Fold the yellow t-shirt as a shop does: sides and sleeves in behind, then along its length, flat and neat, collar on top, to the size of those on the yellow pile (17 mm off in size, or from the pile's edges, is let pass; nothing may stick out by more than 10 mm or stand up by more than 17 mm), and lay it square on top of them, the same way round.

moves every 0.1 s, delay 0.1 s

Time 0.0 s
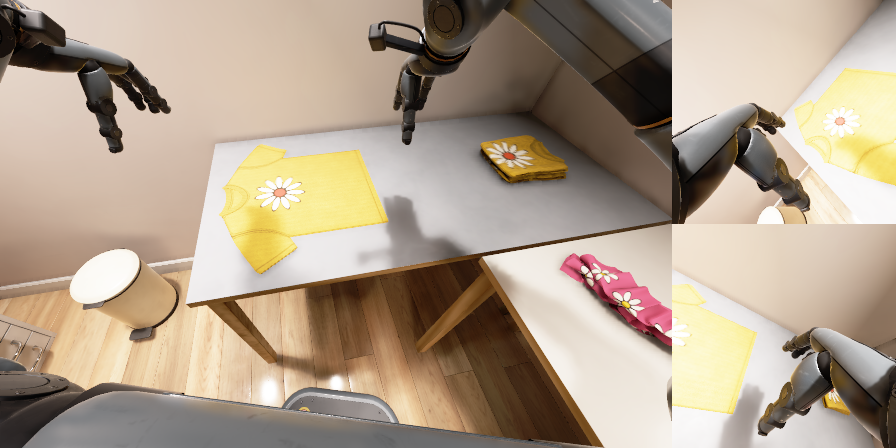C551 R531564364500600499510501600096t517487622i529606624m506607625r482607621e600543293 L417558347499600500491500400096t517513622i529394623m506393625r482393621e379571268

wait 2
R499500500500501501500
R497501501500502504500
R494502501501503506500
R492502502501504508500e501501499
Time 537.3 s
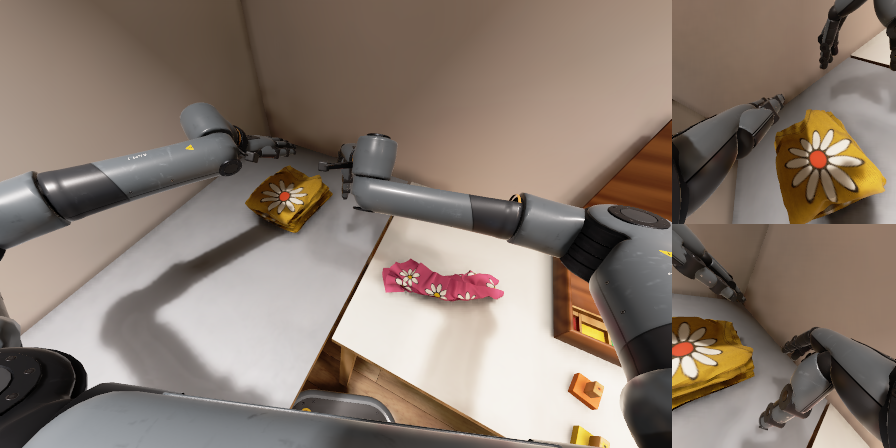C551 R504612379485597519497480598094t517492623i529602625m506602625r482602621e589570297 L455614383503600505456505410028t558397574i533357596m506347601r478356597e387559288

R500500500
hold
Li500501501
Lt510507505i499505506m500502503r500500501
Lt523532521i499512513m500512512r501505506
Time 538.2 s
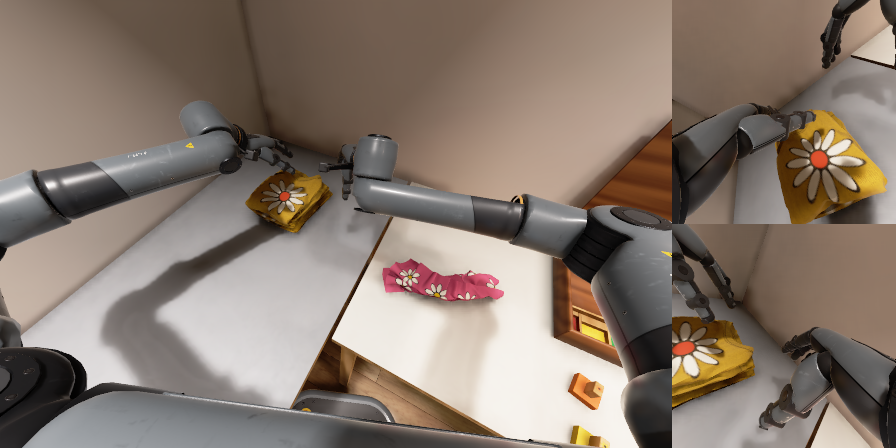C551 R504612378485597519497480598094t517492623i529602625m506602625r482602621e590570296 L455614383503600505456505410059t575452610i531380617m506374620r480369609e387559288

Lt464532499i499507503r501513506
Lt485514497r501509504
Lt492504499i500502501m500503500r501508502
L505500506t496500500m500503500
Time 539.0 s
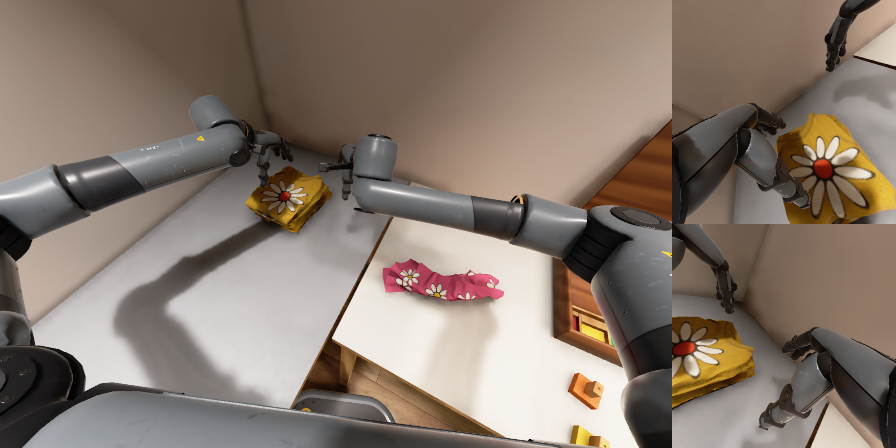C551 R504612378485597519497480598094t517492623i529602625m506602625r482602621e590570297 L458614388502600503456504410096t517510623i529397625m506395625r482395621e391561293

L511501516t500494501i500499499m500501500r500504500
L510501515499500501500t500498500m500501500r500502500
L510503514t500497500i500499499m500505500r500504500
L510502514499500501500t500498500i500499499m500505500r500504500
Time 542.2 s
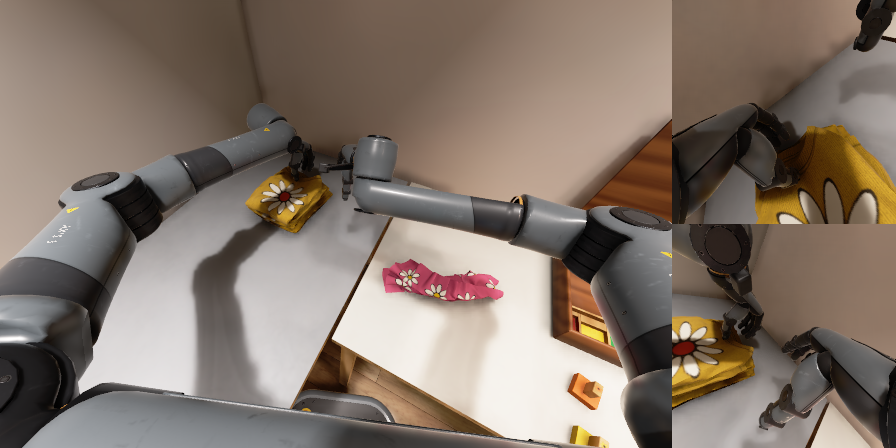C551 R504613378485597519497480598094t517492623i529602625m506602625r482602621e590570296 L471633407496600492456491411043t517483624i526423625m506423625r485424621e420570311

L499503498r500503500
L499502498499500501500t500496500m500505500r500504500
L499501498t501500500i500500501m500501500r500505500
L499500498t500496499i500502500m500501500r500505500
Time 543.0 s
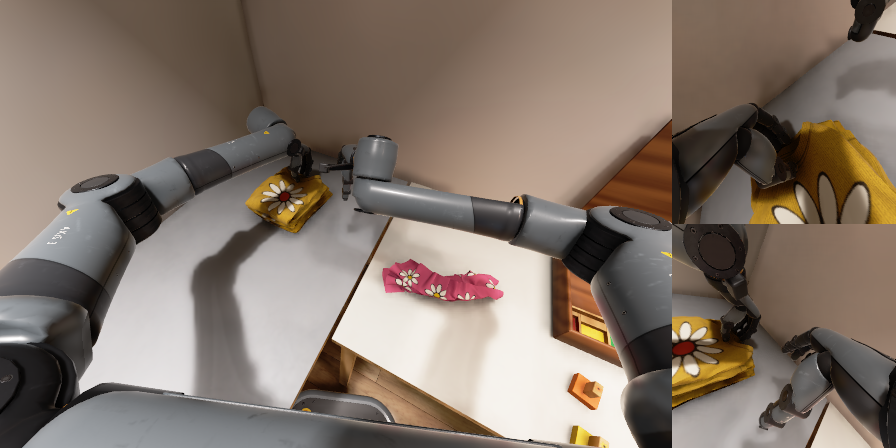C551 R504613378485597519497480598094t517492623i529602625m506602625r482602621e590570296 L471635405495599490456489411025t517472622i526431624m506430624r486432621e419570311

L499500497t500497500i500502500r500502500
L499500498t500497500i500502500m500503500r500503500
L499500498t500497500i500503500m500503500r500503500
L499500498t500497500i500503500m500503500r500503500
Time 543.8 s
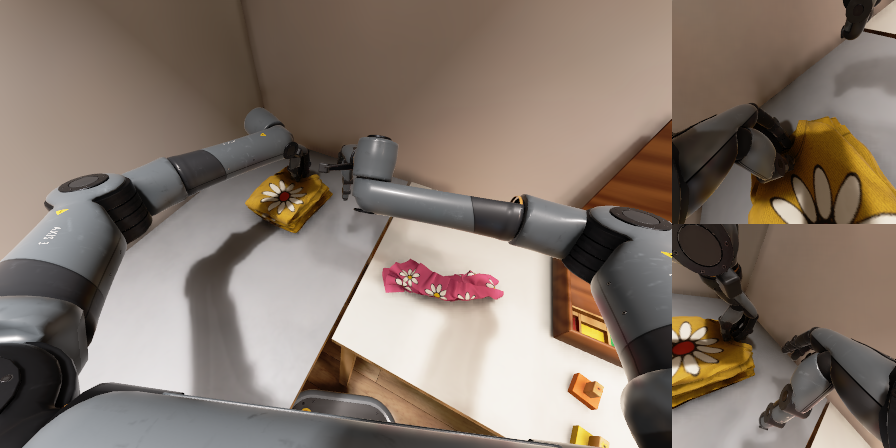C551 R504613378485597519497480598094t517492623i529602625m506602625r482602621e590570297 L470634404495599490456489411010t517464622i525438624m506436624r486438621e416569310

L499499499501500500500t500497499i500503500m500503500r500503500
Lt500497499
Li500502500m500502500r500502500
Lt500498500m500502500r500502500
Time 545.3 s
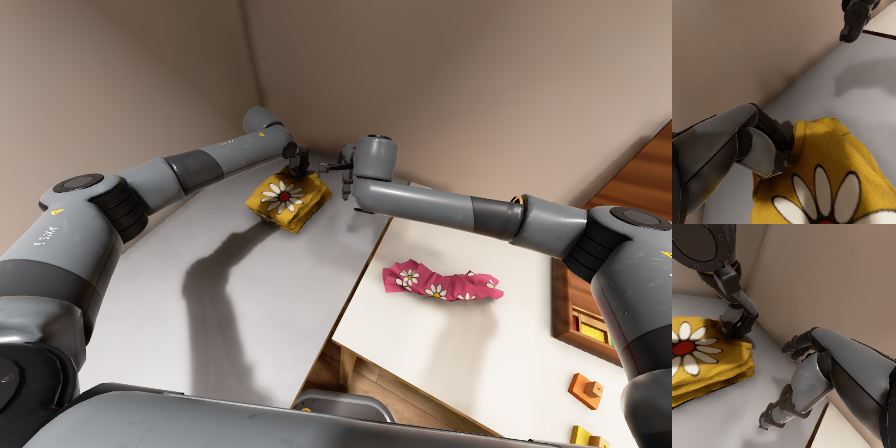C551 R504613378485597519497480598094t517492623i529602625m506602625r482602621e590570296 L469633403495599491456490411000t517458621i524444623m506443623r487446621e415569310

L500496501m500502500r500501500
L500496501
L500496500
L501496500i500503500
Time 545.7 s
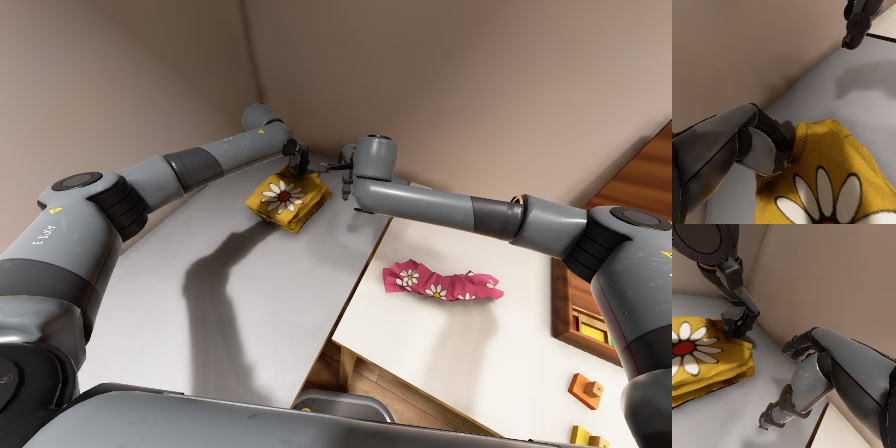C551 R504613378485597519497480598094t517492623i529602625m506602625r482602621e590570296 L469632404495599491456490411000t517458622i524444623m506444624r487447621e415568310

L501496500
Li500504499
Lt500496499r500501500
Lt500497499i500503499
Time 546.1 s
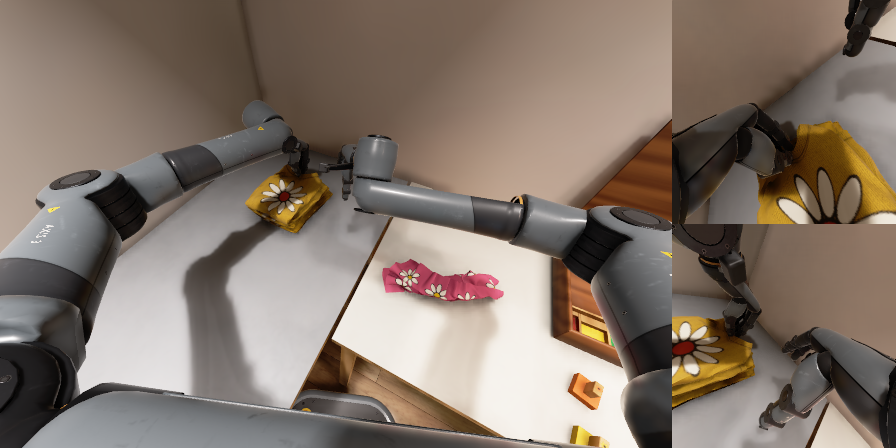C551 R504613378485597519497480598094t517492623i529602625m506602625r482602621e590570296 L470630404495599491456490411000t518458622i524445624m506444624r487447621e415568310

Lt500498500i500501500
Lt500499500
Lt500499500
Lt500501500m500501500r500501500
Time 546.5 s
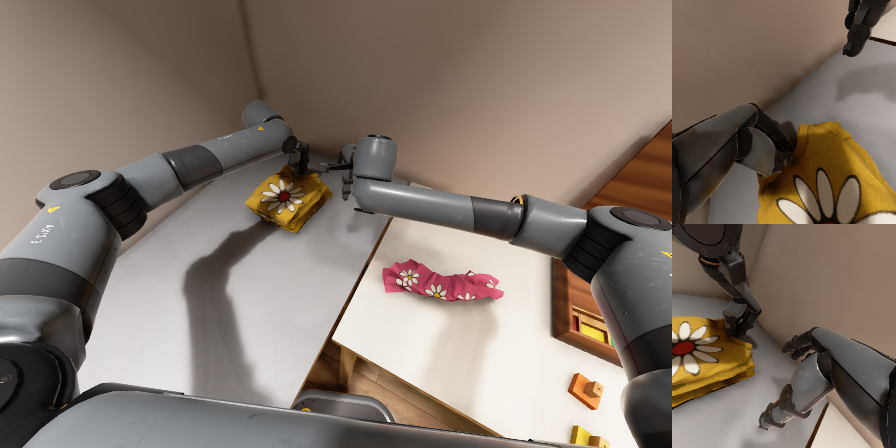C551 R504613378485597519497480598094t517492623i529602625m506602625r482602621e590570296 L470630404495599491456490411000t517458622i524445624m506444624r487448621e415568310

Lt500502500i500499500
Lt500498499i500502499m500502499
Lt501494498i500503499m500502499
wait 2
Li500502499
L500500501
L500499502
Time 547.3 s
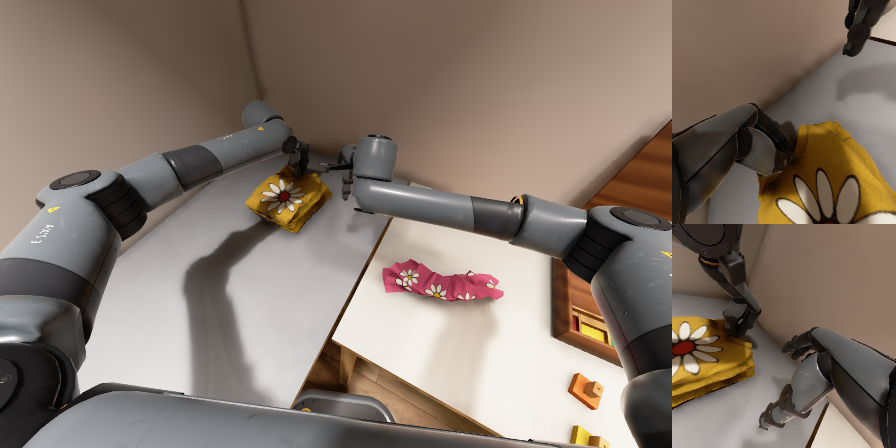C551 R504613378485597519497480598094t517492623i529602625m506602625r482602621e590570296 L470630404495599491456490411000t517457622i524447623m506445624r487449621e415568310

L500499502
L501499502
L501499503
L501499504
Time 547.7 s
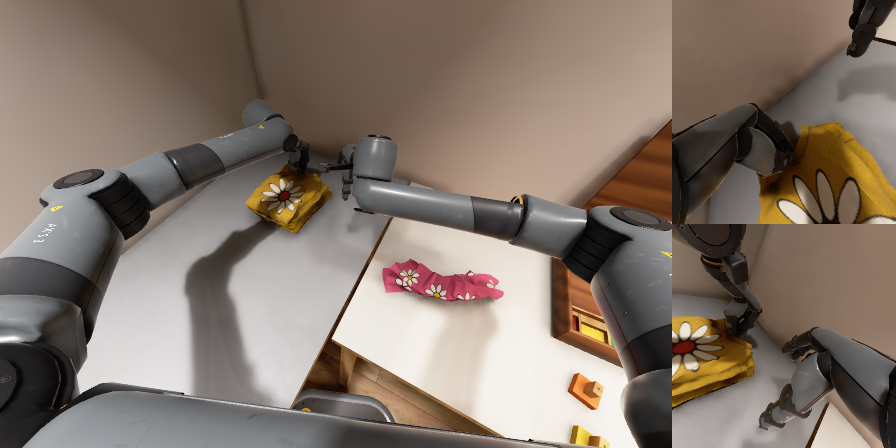C551 R504613378485597519497480598094t517492623i529602625m506602625r482602621e590570296 L470630405495599491456490411000t517457622i524447623m506445624r487449621e416568310

L501499505
L502499505
L502498506
L501498504
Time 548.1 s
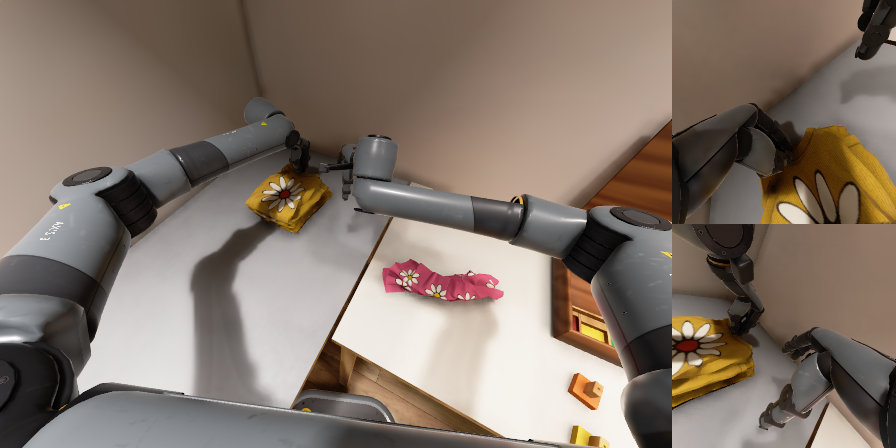C551 R504613378485597519497480598094t517492623i529602625m506602625r482602621e590570296 L470630407495599491456489411000t517457622i524446623m506445624r487449621e419567311

L500499502
hold
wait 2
L501500501498500500500
L502501503497500501500t500497499i500501500m500501500r500499500
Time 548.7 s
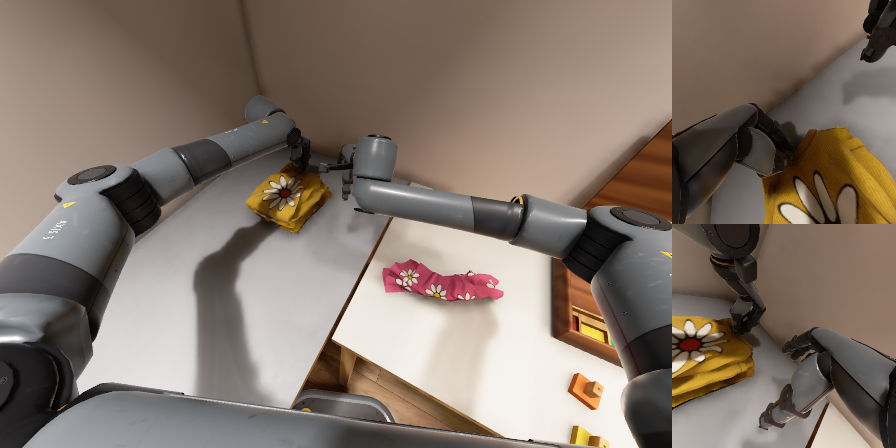C551 R504613378485597519497480598094t517492623i529602625m506602625r482602621e590570296 L471629408495599491456490411000t517457622i524446623m506445624r487449621e420567312

Lt500503500i500498500m500498500r500495500
L501500501500500500500t500508501i500495501m500496500r499492500
L501499500502500499500t500511502i501492501m500493501r499492500
L500499500t500508502i500495501m500496501r499494500
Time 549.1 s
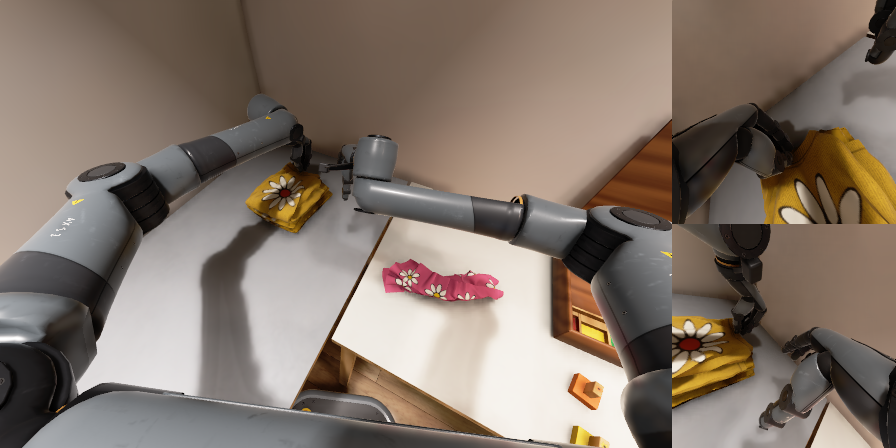C551 R504613378485597519497480598094t517492623i529602625m506602625r482602621e590570296 L471630409495599488456487411000t517460622i524444624m506443624r487445621e423567313

L500500501501500500500t500507501i501494500m500495500r499493500
L500500501501500499500t500503500i500497500m500498500r500496500
L501500501502500499500t500505500i500495500m500495500r500495500
Lt500502500i500498500m500498500r500498500
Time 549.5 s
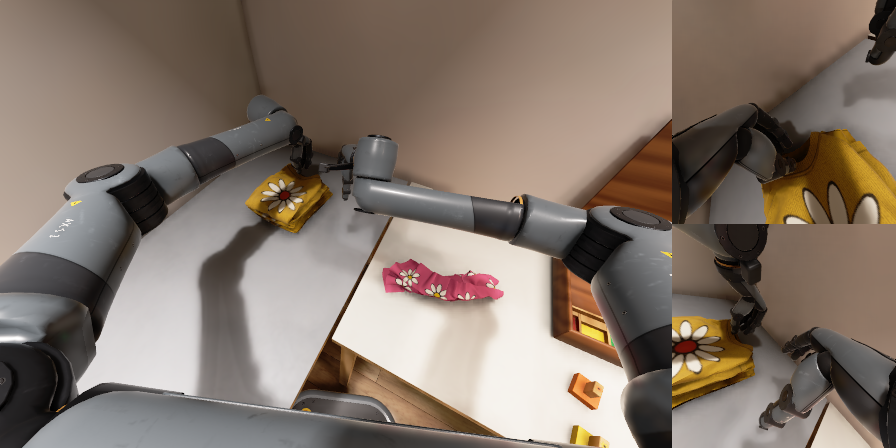C551 R504613378485597519497480598094t517492623i529602625m506602625r482602621e590570296 L471630409496599490456489411016t517470624i525437624m506437624r486436621e422567313

L499498500501500500500t500505500i500495500m500495500r500495500
L499496501t500503500i500498500m500498500r500498500
L499493502501500499500t500506500i500495500m500494500r500495500
L499490502t500503500i500498500m500498500r500498500
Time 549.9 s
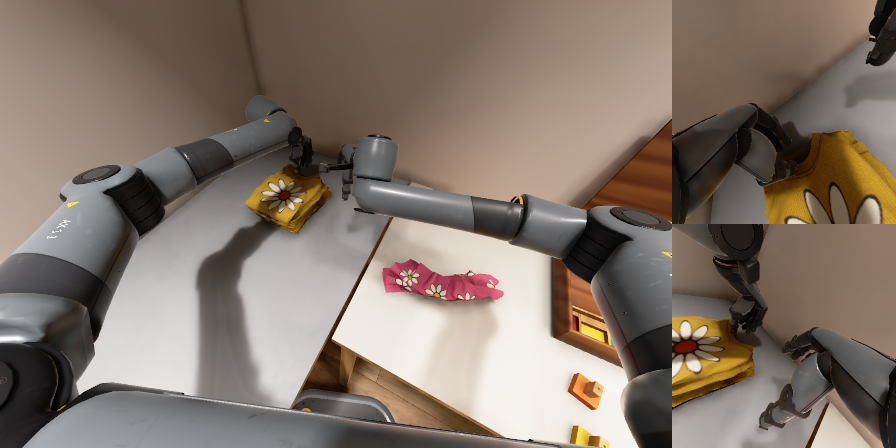C551 R504613378485597519497480598094t517492623i529602625m506602625r482602621e590570297 L471629410496600492456491411025t517474623i525432624m506433625r486432621e421567313

L498489502t500505500i500495500m500495500r500495500
L498489502t500502500i500498500m500498500r500498500
L498490502t500505500i500495500m500495500r500495500
L498491502t500502500i500498500m500498500r500498500
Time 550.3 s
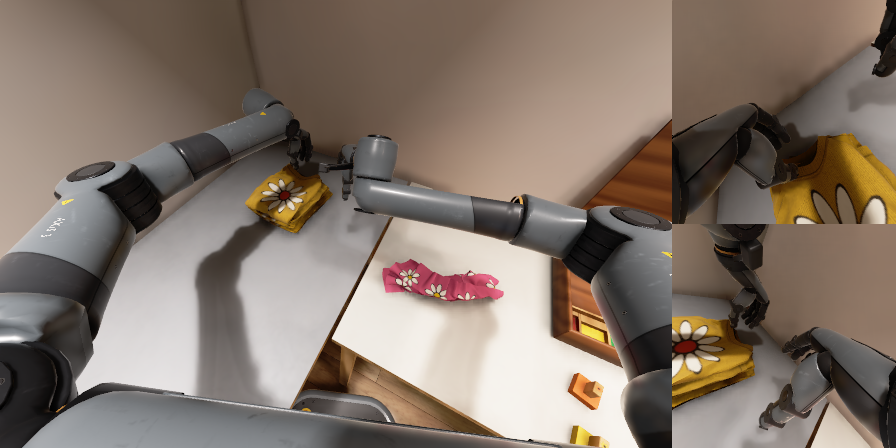C551 R504613378485597519497480598094t517492623i529602625m506602625r482602621e590570297 L471625411497600493456492411034t517478623i526428624m506428625r485428621e421566313

L496493502t500504500i500496500m500496500r500496500
L495494502m500498500
L494495502499500501500t500503500i500497500m500497500r500497500
L494495502t500502500r500498500
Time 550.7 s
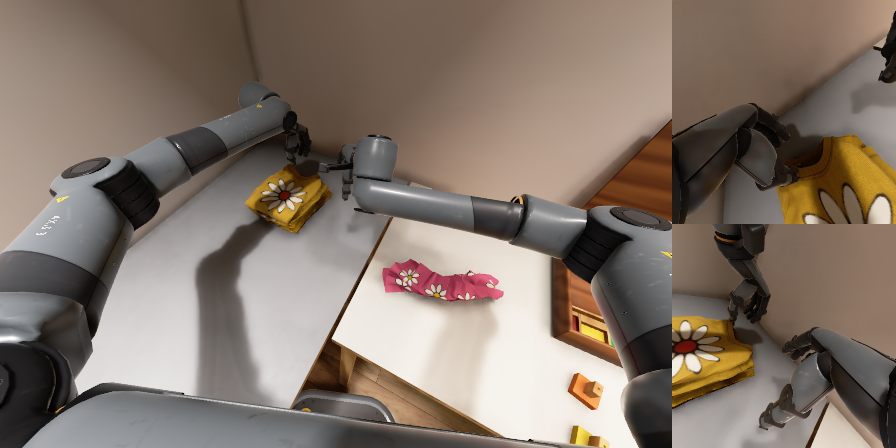C551 R504613378485597519497480598094t517492623i529602625m506602625r482602621e590570296 L469621412497600493456492411041t517482623i526424624m506424625r485424621e420565313

L493496503t500503500i500498500m500498500r500498500
L492496504i500498500m500498500r500498500
L491496504t500503500i500498500m500498500r500498500
L491497504i500498500m500498500r500498500
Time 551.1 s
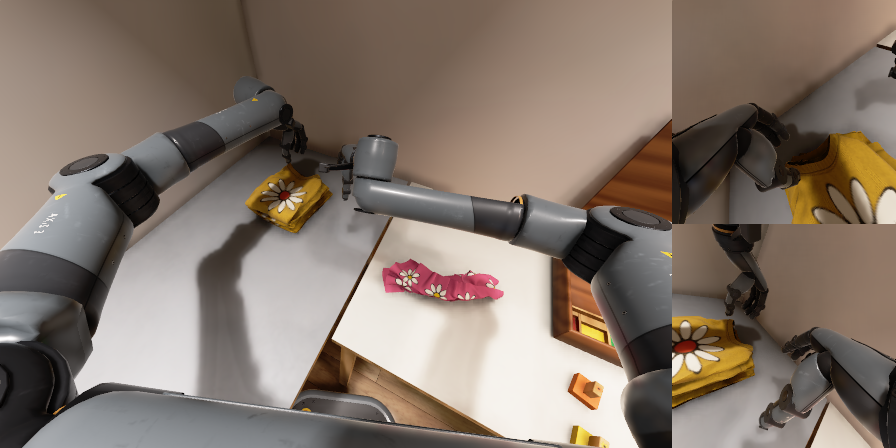C551 R504613378485597519497480598094t517492623i529602625m506602625r482602621e590570296 L466620413496600492456491411046t517485623i526422624m506422625r485422621e421563313

L490498504t500502500i500498500m500498500r500498500
L490498504499500500500
L493499502
hold
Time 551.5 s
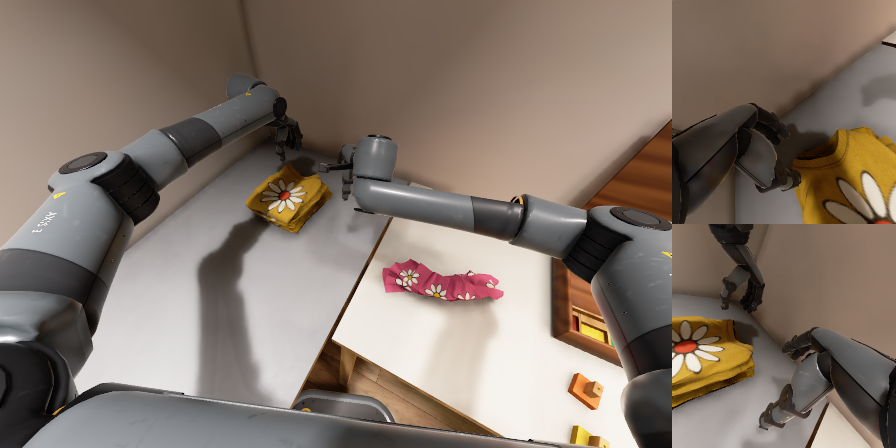C551 R504613378485597519497480598094t517492623i529602625m506602625r482602621e590570296 L461619415496600491456490411051t517487623i527420624m506420625r484420621e421563314

hold
hold
R499501501503497500500t500501501i500498500m500498500r500498500 L500501500500500501500t500501500i500499500m500499500r500499500
R497502503505493499500t500503501i500497500m500497500 L500502501500500503500t500502500i500498500r500498500
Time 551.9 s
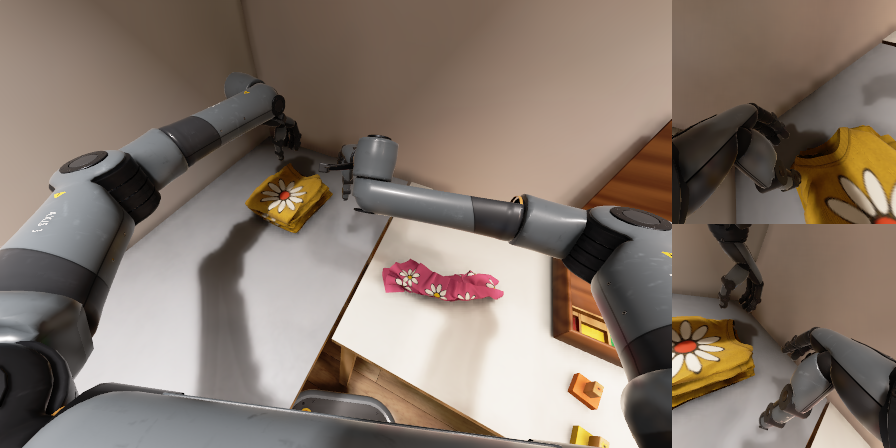C551 R504612379485597520496480598094t517492623i529602625m506602625r482602621e590570296 L461619415496600491456490411051t517487623i527420624m506419625r484419621e421563314

R497504504506491499500t500506501i500498500m500499500r500497500 L500503501499500503500m500499500
R498503505506491499500t500509501i500498501r500496500 L500503500499500503500m500499500
R498503505506491500500t499500500i500499500m500499500r500497500 L499503500499500503500m500499500r500499500
R497503504506491500500t499502500i500496500m500498500r500497500 L500503500499501503500t500501500i500499500m500498500r500499500
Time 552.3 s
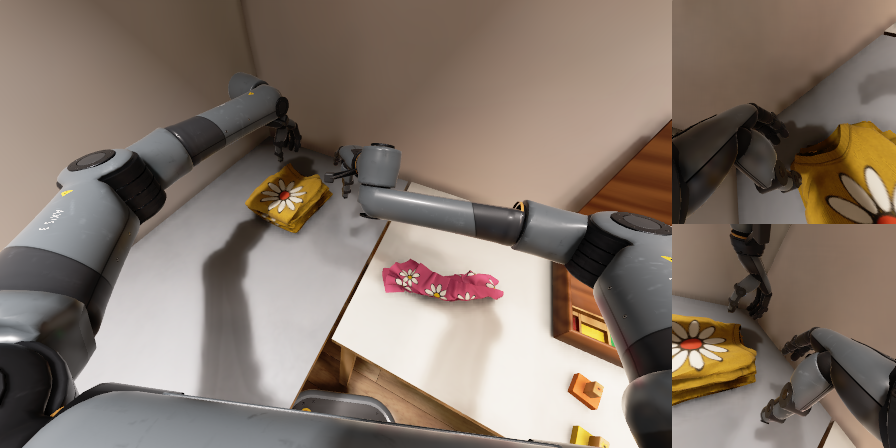C551 R503614381483595526483471594084t517499624i528599625m506601625r483598621e591572295 L461620415491599490457487411054t517489623i527418624m506418625r484418621e423563314

R497505504506492500500t500499499i500500499r500499500 L500503500499501503500
R497505505507492501500t500502500i500497500m500495500r500497500 L500503500499500503500t500501500i500499500r500499500
R496505505507491501500t500501499m500495500 L500504501499500502500t500501500
R497505505506491501500t500501500m500499500r500496500 L500504500499500502500t500501500i500499500m500499500r500499500
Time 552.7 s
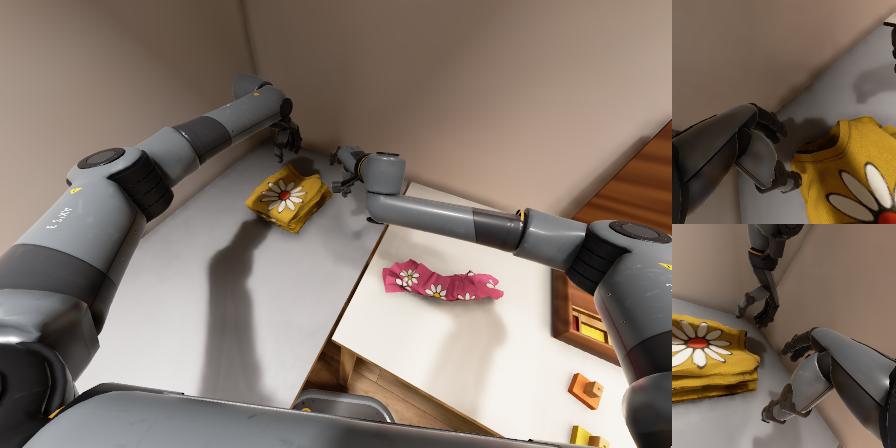C551 R501616383479592533472462588081t517499624i528596625m506597625r483595621e592574294 L460622415487598488457484411056t517489623i527417624m506417625r484417621e426562315

R497505505506491501500t500506500i500496500m500499500 L500504500499500503500
R497505506506491502500t500503500i500496500m500495500r500496500 L500504500499500503500
R497506506506491502500t500502500i500501500m500499500 L500504500499501502500
R497506506507492502500t500505500i500498500m500497500r500496500 L501504500499501502500t500501500i500499500r500499500
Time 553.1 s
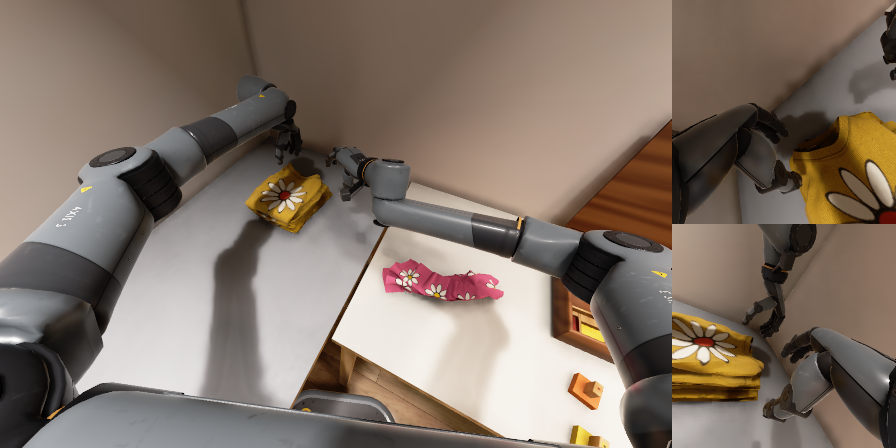C551 R499618385473589537461455580073t517503624i528591625m506593625r483591621e592577292 L460623415484598487457481412057t517490624i527416624m506416625r484416621e429563316

R496506506507491502500t500502500i500496500m500496500 L501504500499500502500
R496507506507490502500t500502500i500499500m500499500r500497500 L500504500499500503500
R498508507507490503500t500506500i500497500m500497500r500497500 L500505500499500503500
R498509507508489504500t500504500i500496500m500496500r500496500 L501505500499501502500
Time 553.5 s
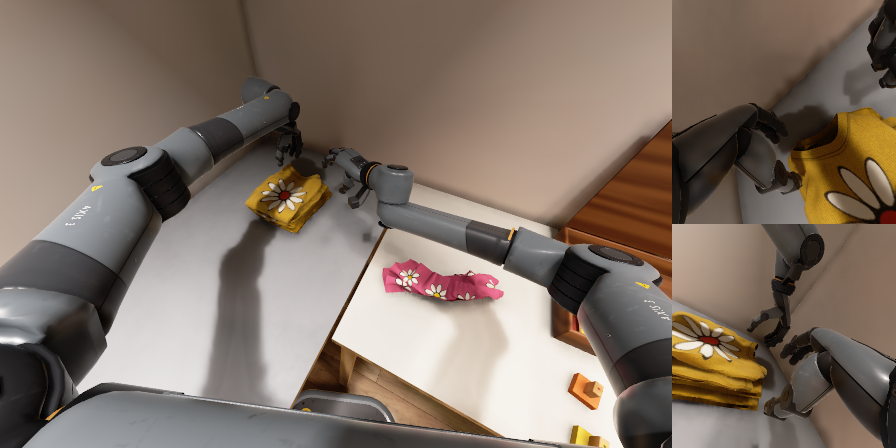C551 R498621388465584542452445569068t517506624i527590625m506591625r484588621e591583290 L460625415480597485457478412058t516491624i527416624m506416625r484415621e432563317

R498509507508489505500i500496500m500495500 L500505500499501502500
R497510507507490505500t500502500i500496500m500495500r500496500 L500506499499500502500
R496510507507491504500t500502500i500496500m500495500 L500506499499500502500
R496510507506491504500t500503500i500496500m500495500r500497500 L500506500499500502500
